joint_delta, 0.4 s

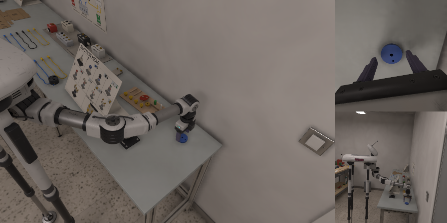R joints 79 88 -93 57 -91 86 -102, 664 -513 35, 0 0 -100, 99 -17 0, 72. Torso joints 676. Base. Camera -53 -735 935, 64 29 -71, 50 -86 10

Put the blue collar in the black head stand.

R490484491482494488493500 B500500500
